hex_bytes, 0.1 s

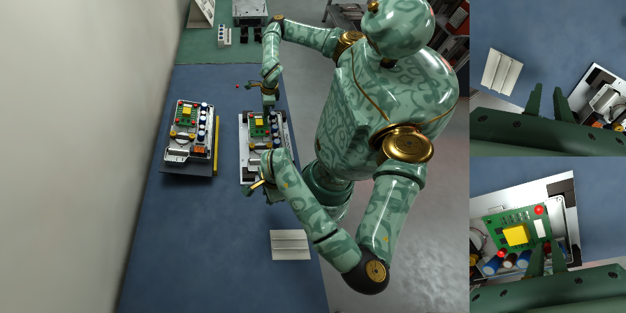R 129 713 701, 1 100 0, -1 0 100, 14. L 100 684 287, 0 100 0, -27 0 96, 22. Base. Camera 819, -1 84 55, 100 1 0

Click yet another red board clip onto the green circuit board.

802800817800800800EFE800800800800800800CD5800800800
